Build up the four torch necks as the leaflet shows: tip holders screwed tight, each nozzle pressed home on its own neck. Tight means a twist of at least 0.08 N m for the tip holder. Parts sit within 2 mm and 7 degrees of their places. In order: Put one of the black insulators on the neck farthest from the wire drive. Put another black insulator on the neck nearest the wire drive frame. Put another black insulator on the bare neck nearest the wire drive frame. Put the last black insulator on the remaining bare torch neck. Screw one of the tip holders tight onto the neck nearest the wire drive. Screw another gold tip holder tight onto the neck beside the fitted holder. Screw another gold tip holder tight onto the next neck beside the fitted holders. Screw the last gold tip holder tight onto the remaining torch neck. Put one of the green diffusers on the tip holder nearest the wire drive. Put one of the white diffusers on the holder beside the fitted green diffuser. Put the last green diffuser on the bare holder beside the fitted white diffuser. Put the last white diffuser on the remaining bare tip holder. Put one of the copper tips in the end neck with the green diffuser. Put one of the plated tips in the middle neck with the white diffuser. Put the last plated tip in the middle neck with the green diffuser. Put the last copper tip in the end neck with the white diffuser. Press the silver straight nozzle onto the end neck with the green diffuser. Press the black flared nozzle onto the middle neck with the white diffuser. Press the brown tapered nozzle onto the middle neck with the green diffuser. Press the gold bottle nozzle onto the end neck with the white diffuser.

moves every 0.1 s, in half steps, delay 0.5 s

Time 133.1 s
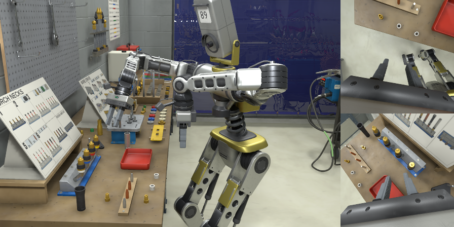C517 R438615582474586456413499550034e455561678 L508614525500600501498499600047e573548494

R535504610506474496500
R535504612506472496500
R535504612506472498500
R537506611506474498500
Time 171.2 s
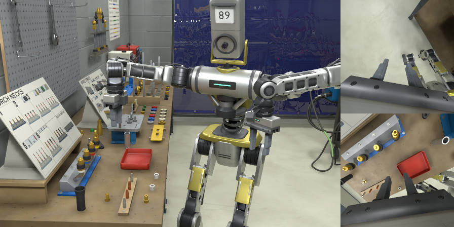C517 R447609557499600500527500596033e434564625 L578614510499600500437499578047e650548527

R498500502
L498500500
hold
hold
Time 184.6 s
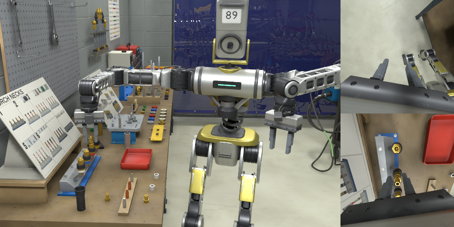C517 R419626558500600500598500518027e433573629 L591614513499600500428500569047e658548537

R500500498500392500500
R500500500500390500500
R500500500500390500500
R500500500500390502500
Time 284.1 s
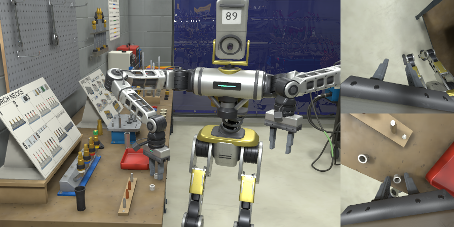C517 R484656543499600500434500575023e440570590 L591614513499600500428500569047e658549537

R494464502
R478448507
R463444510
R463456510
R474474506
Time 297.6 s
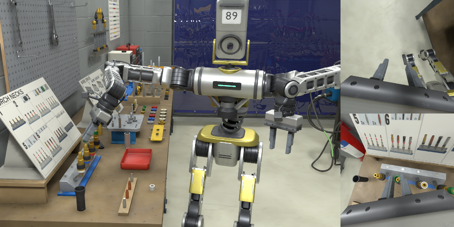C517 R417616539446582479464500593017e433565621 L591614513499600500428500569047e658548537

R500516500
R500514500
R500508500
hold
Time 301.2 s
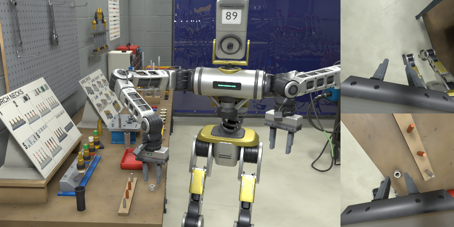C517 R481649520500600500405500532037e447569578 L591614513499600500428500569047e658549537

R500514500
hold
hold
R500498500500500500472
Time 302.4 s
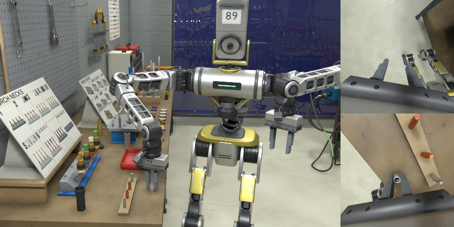C517 R481656520500600500405500532017e448572577 L591614513499600500428500569047e658549537

R462456502e486480525
R474470500
R488486499
hold
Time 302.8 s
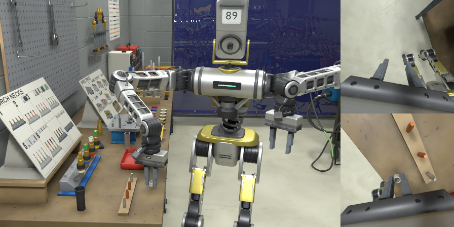C517 R479649520500600499405500532017e446568579 L591614513499600500428500569047e658548537

hold
R484492499
R464480500
R440464500
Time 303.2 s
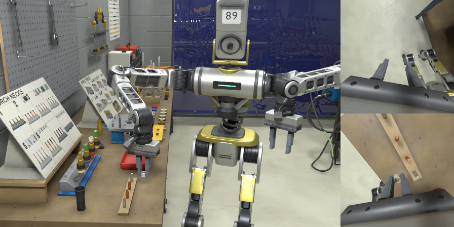C517 R473642521500600499405500532017e444565583 L591614513499600500428500569047e658548537

R422454501
R412450500
R408448500
R406446500
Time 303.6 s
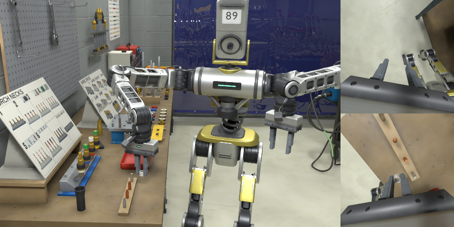C517 R469640520500600500405500532017e443565585 L591614513499600500428500569047e658548537

R406446502
R406446500
R408448500
R410450500
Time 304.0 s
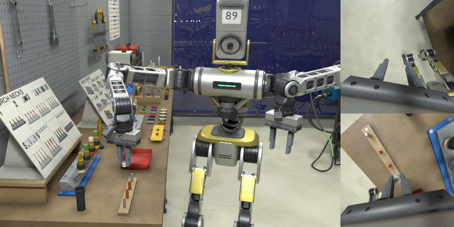C517 R452630520500600499405500532017e440563591 L591614513499600500428500569047e658548537

R416456499
R440486498
R466516500
R484522501
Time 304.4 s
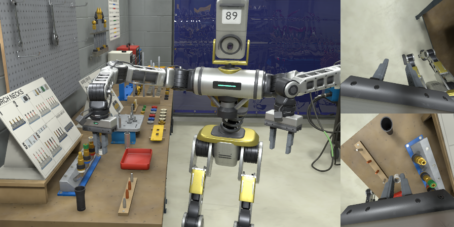C517 R431618520500600500405501532017e440561592 L591614513499600500428500569047e658548537

R494514500
R500506500
R502504500
hold
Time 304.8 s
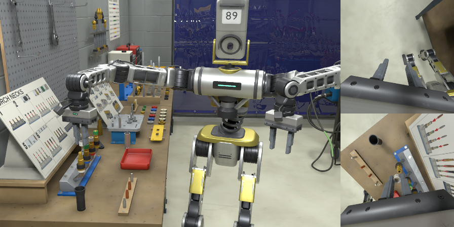C517 R418615520500600500405500532017e442561588 L591614513499600500428500569047e658548537

hold
hold
R500506500
R500514500
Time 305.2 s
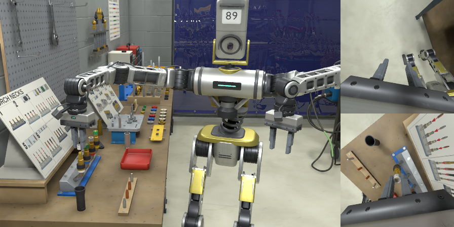C517 R418617520500600500405500532017e442562588 L591614513499600500428500569047e658548537

R500518500e500500500
R500518500
R500516498
R500518498
R500518500
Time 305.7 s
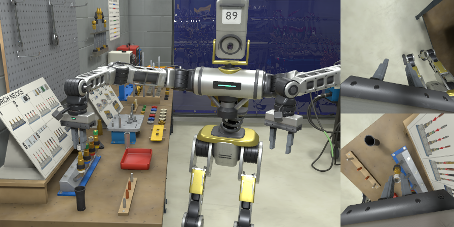C517 R418618520500600500405500532017e442563588 L591614513499600500428500569047e658548537

R500514500
hold
hold
hold
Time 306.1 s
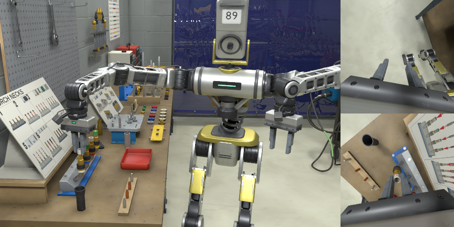C517 R418622520500600500405500532017e442563588 L591614513499600500428500569047e658548537

R500500500500500500519
hold
hold
hold
R500490500
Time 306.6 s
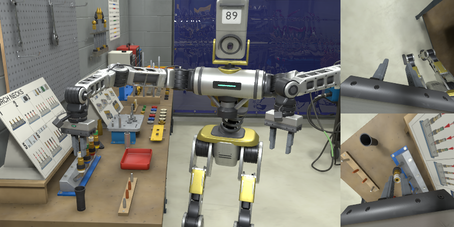C517 R418624520500600500405500532017e442564588 L591614513499600500428500569047e658548537

R500474500
R512456497500500500492
R534444494
R559464494
R577508491
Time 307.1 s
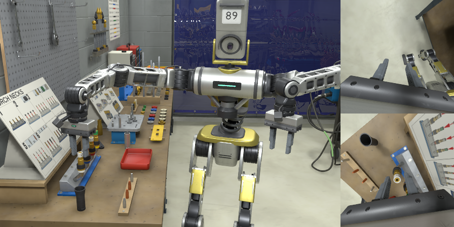C517 R418624520500600500405500532036e442564588 L591614513499600500428500569047e658548537

R587544490
R589558490
R587558490e502510494
R587558490e507508482
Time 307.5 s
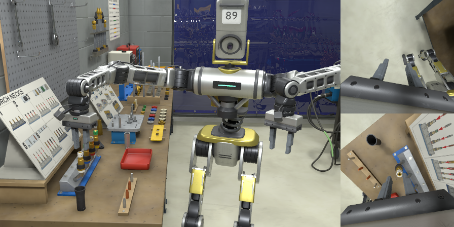C517 R422614519500600499405500532028e442560589 L591614513499600500428500569047e658548537

R585558489e509512479
R581560489e512514477
R563558492
R536548494
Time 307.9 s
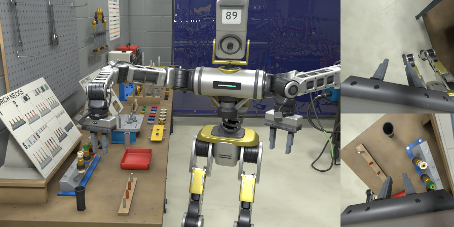C517 R441623517499600500405500532028e442562589 L591614513499600500428500569047e658548537

R514536499
R502520500
R500508500
hold
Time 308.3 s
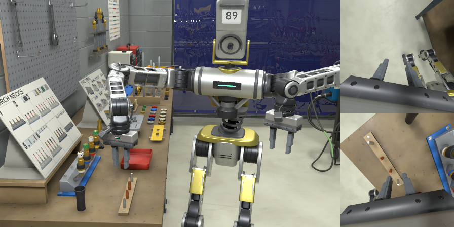C517 R458636515500600500405500532028e444565583 L591614513499600500428500569047e658548537

hold
hold
R500514500
R500530500
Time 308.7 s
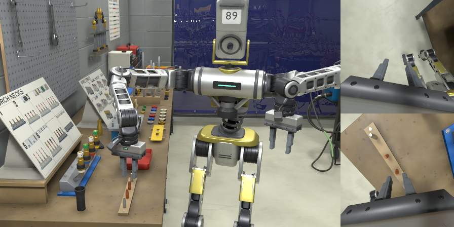C517 R461642515500600500405500532028e445567582 L591614513499600500428500569047e658548537

R500540498
R498542498
R500534500
R500520500
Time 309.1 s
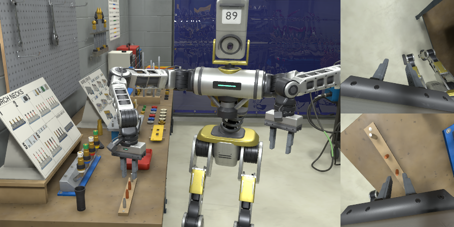C517 R461643515500600500405500532028e445567582 L591614513499600500428500569047e658548537

R500508500
hold
hold
R500500500500500500471
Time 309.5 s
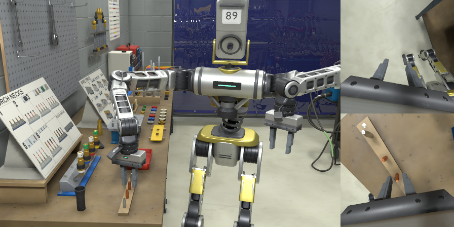C517 R461651515500600500405500532028e445571581 L591614513499600500428500569047e658548537

hold
hold
hold
R500488500
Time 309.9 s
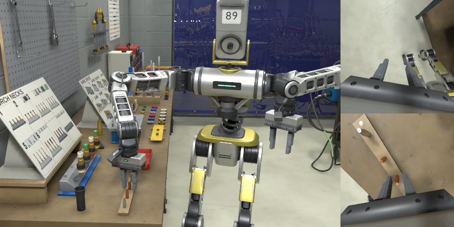C517 R461652515500600500405500532028e445572580 L591614513499600500428500569047e658548537

R500468498
R496448504
R491432513
R487436521
R485456523
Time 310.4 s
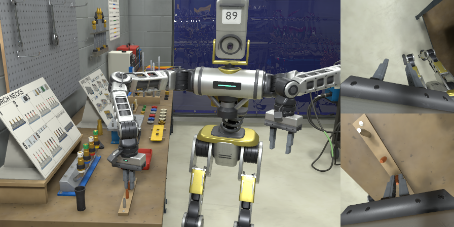C517 R461652515500600500405500532009e445571581 L591614513499600500428500569047e658548537

R487480519
R493494512
hold
R500500500
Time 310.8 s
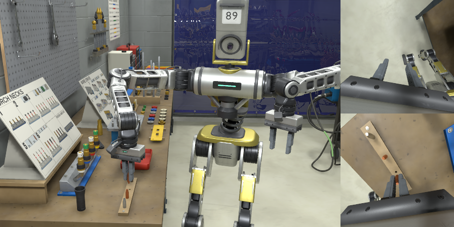C517 R460641516500600499405500532009e443566585 L591614513499600500428500569047e658548537

hold
R495496508
R487488521
R471480540e481490547
